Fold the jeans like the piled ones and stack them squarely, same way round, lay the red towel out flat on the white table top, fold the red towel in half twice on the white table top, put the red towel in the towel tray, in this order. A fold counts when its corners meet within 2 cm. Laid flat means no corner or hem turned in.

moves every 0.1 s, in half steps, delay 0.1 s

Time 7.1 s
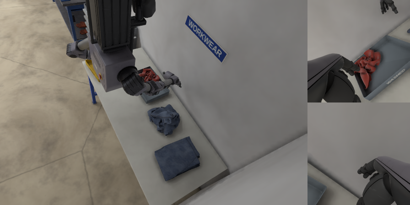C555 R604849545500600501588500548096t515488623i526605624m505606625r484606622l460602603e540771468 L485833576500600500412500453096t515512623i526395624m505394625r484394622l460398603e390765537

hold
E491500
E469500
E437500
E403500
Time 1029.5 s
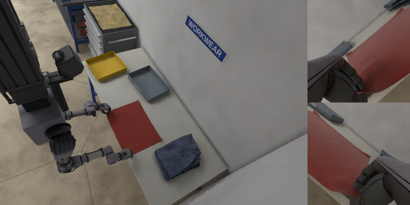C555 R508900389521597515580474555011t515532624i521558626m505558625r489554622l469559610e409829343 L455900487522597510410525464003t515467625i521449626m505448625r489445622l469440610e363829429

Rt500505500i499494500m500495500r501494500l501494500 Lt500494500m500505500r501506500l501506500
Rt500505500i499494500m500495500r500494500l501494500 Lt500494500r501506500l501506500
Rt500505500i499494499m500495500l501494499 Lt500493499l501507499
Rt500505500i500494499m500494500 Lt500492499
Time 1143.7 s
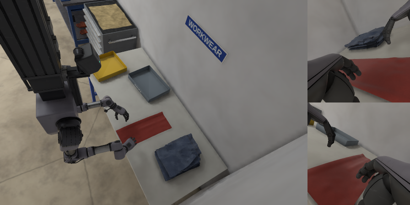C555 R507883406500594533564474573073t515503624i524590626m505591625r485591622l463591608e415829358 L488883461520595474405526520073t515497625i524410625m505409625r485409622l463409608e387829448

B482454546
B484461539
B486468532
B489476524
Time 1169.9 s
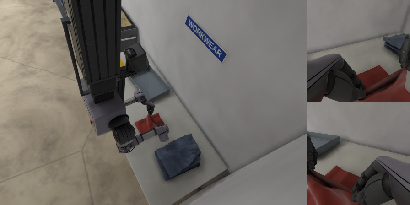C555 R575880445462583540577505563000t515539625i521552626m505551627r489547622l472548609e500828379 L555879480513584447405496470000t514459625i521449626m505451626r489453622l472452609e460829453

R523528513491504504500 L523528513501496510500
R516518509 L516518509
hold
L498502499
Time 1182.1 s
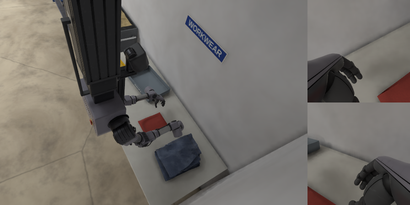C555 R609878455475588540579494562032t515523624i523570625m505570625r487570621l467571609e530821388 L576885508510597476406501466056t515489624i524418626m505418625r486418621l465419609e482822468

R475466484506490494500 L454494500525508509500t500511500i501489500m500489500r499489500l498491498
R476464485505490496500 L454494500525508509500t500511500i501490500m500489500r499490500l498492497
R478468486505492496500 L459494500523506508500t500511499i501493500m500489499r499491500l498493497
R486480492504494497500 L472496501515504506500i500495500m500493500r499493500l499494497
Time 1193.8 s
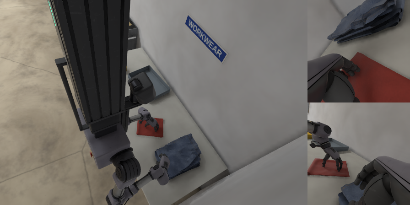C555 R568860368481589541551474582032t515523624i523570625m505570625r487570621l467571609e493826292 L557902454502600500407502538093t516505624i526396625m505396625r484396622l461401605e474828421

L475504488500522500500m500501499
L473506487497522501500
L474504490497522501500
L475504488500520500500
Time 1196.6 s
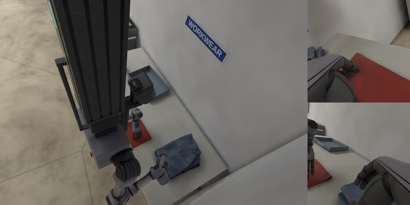C555 R568860368481589541551474582032t515523624i523570625m505570625r487570621l467571609e493826292 L519902439501600499481501598094t515506624i526396625m505397625r484396622l461401605e457830419

L466504483
L466502483t502499500
L466504483m500500501
L466504483
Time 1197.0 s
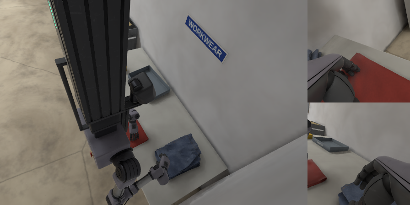C555 R568860368481589541551474582032t515523624i523570625m505570625r487570621l467571609e493826292 L512902436501600499481501598094t516506624i526396625m505396624r484396622l461401605e451830416

L475502488t501500500m500500501
hold
L496504498
L498504499
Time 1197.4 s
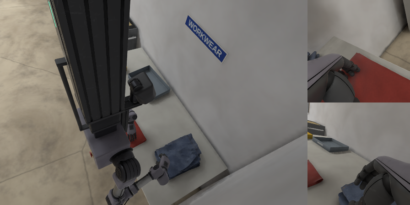C555 R568860368481589541551474582032t515523624i523570625m505570625r487570621l467571609e493826292 L508902434501600499481501598094t516506624i526396625m505396625r484396622l461401605e446830414

hold
hold
Lt500499500
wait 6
Lt499500500
hold
hold
Lt500499501
hold
hold
hold
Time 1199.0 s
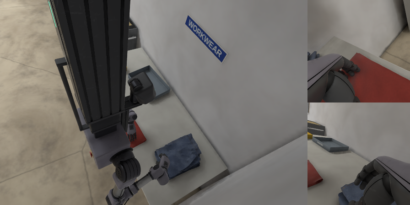C555 R568860368481589541551474582032t515523624i523570625m505570625r487570621l467571609e493826292 L508902434501600499480501598094t515506624i526396625m505396625r484396622l461401605e446830414

hold
L495504497
L488504493500502500500
L482502490
L479502488497502501500t501500500
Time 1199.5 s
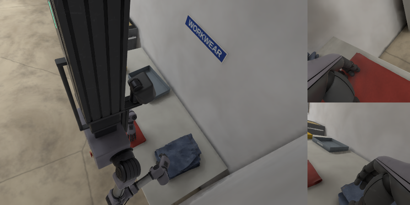C555 R568860368481589541551474582032t515523624i523570625m505570625r487570621l467571609e493826292 L507902433501600499481501598094t515506624i526396625m505396625r484396622l461401605e445830413

L481504489497502501500
L481504489500502500500m500499500
L481502489500502500500
L479502488t502499500
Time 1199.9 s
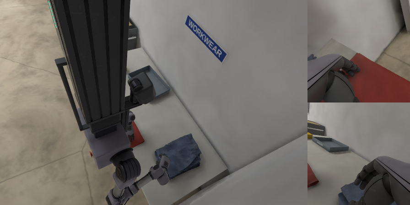C555 R568860368481589541551474582032t515523624i523570625m505570625r487570621l467571609e493826292 L503902431501600499482501598095t515506624i526396625m505397626r484396622l461401605e442829412

L481504489500502500500
L481504489500504500500
L487502491m500499499
hold
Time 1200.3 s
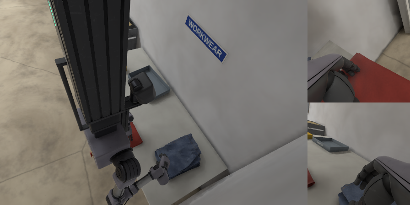C555 R568860368481589541551474582032t515523624i523570625m505570625r487570621l467571609e493826292 L500902429501600499484501599095t515506624i526396625m505396625r484396622l461401605e439829410

L496502498
hold
hold
Lm500500501
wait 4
Lm500501500
L498500499
L498488499
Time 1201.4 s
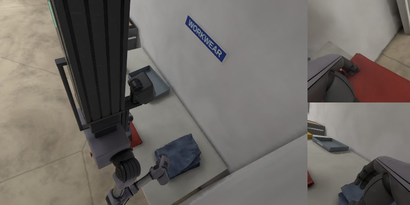C555 R568860368481589541551474582032t515523624i523570625m505570625r487570621l467571609e493826292 L499902429501600499485501599095t516506624i526396625m505396625r484396622l461401605e438829409

L498474499
L500466500t499502500
L502466501t499504500
L500480500
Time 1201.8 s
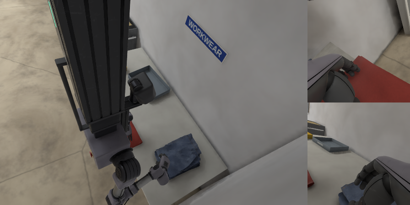C555 R568860368481589541551474582032t515523624i523570625m505570625r487570621l467571609e493826292 L499897429501600499485501599094t516506624i526396625m505397625r484396622l461401605e437828409

L500492500
hold
hold
B500501500
B495504500
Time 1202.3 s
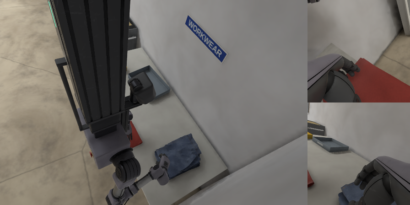C555 R568860368481589541551474582032t515523624i523570625m505570625r487570621l467571609e493826292 L499894429501600499484501599096t515510624i526396625m505397625r484396622l461401605e436828409

B487510500
B477517501
B468524501
B460530501
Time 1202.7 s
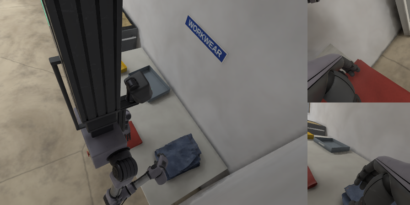C555 R562860369481589541551474582032t515523624i523570625m505570625r487570621l467571609e487826293 L494894430501600499484501599096t515510624i526396625m505397625r484396622l461401605e430828410

B454536501
B449539501
B447540501
B446540501
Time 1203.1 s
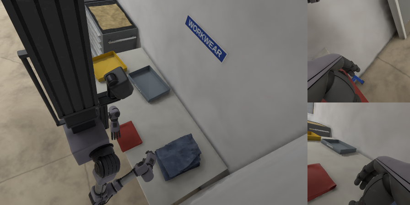C555 R539860373481589541551474582032t515523624i523570625m505570625r487570621l467571609e465826297 L470894434501600499484501599096t515510624i526396625m505397625r484396622l461401605e407828413

B447540502
B450538502
B455535501
B460531500
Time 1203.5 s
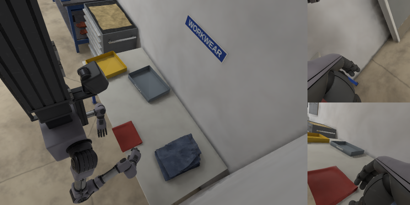C555 R511860378481589541551474582032t515523624i523570625m505570625r487570621l467571609e437826301 L442894438501600499484501599096t515510624i526396625m505397625r484396622l461401605e379828417

B468525501
B476518501
B485511500
hold
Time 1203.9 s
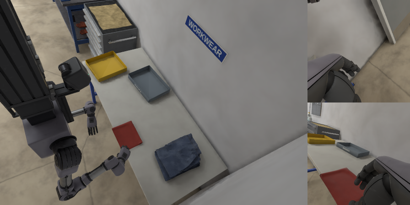C555 R493860381481589541551474582032t515523624i523570625m505570625r487570621l467571609e419826304 L423894441501600499483501599096t515510624i526396625m505397625r484396622l461401605e361828420

hold
hold
hold
hold
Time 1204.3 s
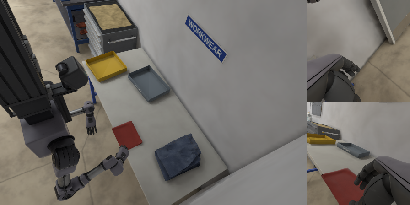C555 R492860381481589541551473582032t515523624i523570625m505570625r487570621l467571609e418826304 L423894441501600499484501599096t515510624i526396625m505397625r484396622l461401605e359828420

hold
R500502500t500499500i500501500m500501500r500501500l500501500 L503500499498498499500i500501500l500501500
R497510505503502495500t500495500i500505500m500505500r500505500l499505500 L509498500495486497500t500496501i500504501m500504500r500504500l501504502
R495522509505506491500t500492500i501508500m500508500r499508500l498508500 L517496503491472495500t500493501i499507501m500507500r501507500l501506503
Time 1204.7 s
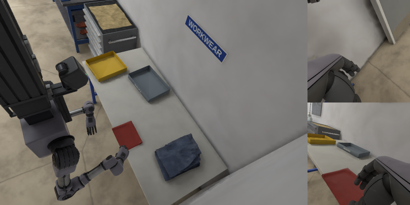C555 R492860381481589541551474582032t515523624i523571625m505570625r487571621l467571609e418826304 L423894441501600498483502599096t515510624i526397625m505397625r484396622l461402605e359828420

R491528511506508490500t500491500i501508500m500509500r499508500l498508500 L520494505488466493500t499490500i499510500m500510500r501510500l501506502
R492528509506508490500 L523494504486466492500t499490500i499510500m500510500r501510500l502508502
R492526509506506490500 L524494502487464490500t500491499i499509499m500511500r501510500l502509501
R492526509507506488500 L525494500487464490500t500491500i499509500m500511500r501511500l501507501
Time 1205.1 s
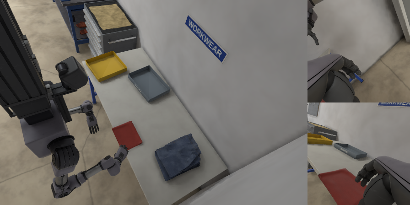C555 R491865383489589545552467579051t515514624i523579625m505580625r486579621l465580609e412826307 L427893441506599491462510592076t515499625i525408626m505407625r485407622l463411609e355827425

R492528509507508488500 L523496499487464490500t500490500i499509500m500505500r500505500l501505500
R494526510506508490500 L521496500489464491500t500495500i500504500m500505500r500505500
R494528510506506490500 L522496501489464491500t500497500i500503500r500503500
R492526509506506490500 L522494501487466490500t500498500m500502500
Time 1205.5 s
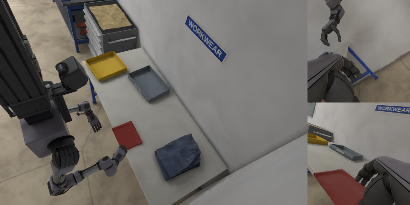C555 R490871385498587549553459574052t515513624i523580625m505581625r486580621l465581609e406825310 L432892441515598485441521578056t515488625i524418626m505417625r486416622l465419609e349825427

R492528509506508490500 L523494499486466492500t500491499i500506499m500503499
R492528509507508488500 L521494500488464493500t500500499i500501500m500501500r500501500
R494528510507508488500 L522496498489464491500t500501500i500499500
R493528508506508490500 L524498498488466489500
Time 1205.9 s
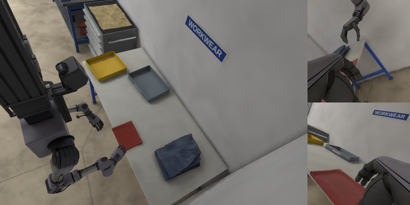C555 R489876387508584553553451570052t515513624i523580625m505581625r486580621l465581609e403824312 L437891440524595481425531558047t515483624i523422625m505420625r486419622l465419609e345824426

R493530512506508490500 L530504496490466485500
R492530514507508488500 L532508493492468482500
R495530513508510486500 L535512490496470479500
R495530513508510486500 L536514488497470477500
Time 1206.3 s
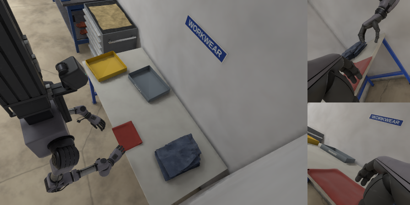C555 R488882390518581556553444564052t515513624i523580625m505581625r486580621l465581609e401824314 L444891439538591482417542536051t515486624i523420625m505420625r486419622l465419609e344823422

R495530513506510485500 L537514487498470476500
R493530512506510485500 L536514486496470475500
R493530512508510486500 L536514488495470476500
R495530513508510486500 L536514488497470477500
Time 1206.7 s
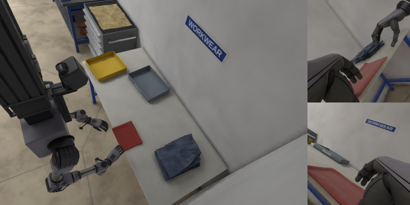C555 R487889393531576558551436557052t515513624i523580625m505581625r486580621l465581609e403824314 L452894437556582489420557517051t515486624i523420625m505420625r486419622l465419609e347824417

R497530514508510486500 L538514485497470477500
R495528513508508486500 L538514485497470477500
R495528513508510486500 L538514485495470476500
R498528512508510486500 L536512488497472477500
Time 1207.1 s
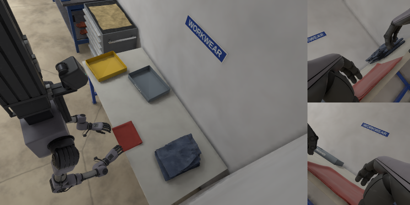C555 R486895396542569559548428550052t515513624i523580625m505581625r486580621l465581609e409826314 L460897434569572501428569498051t515486624i523420625m505420625r486419622l465419609e353826415

R500518509 L524506495499482486500
R501506503502502497500 L509500500499492493500
hold
hold
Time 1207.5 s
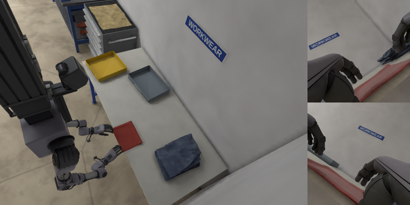C555 R486898397550564559546423545052t515513624i523580625m505581625r486580621l465581609e414828317 L466898433576564510437577487051t515486624i523420625m505420625r486419622l465419609e360828415

L502500501
hold
hold
R502498501
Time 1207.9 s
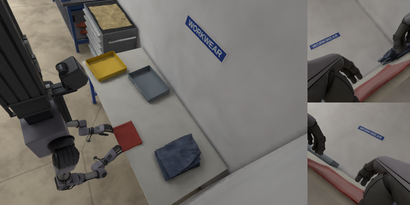C555 R486898397550564559546423545052t515513624i523580625m505581625r486580621l465581609e414828317 L466898433576564510437577487051t515486624i523420625m505420625r486419622l465419609e360828415

hold
hold
hold
R507508504503500499500 L507506504501500498500
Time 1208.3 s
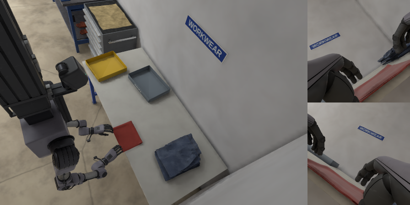C555 R486898397550564559546423545052t515513624i523580625m505581625r486580621l465581609e414828317 L466898433576564510437577487051t515486624i523420625m505420625r486419622l465419609e360828415

R514512508505500496500 L514512508501500494500
R521512512506500494500 L519514511502500492500
R519514511506500494500 L518512513502500492500
R518514508506500494500 L516514512501500494500
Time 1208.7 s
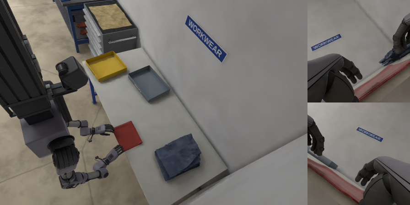C555 R489900399551561561543421543052t515513624i523580625m505581625r486580621l465581609e419829320 L469900435579561511441580487051t515486624i523420625m505420625r486419622l465419609e365829418

R520512509506500494500 L518512513501500494500
R522506510 L521506512
R521504512 L521502512501500498500
R521502512 L521502512
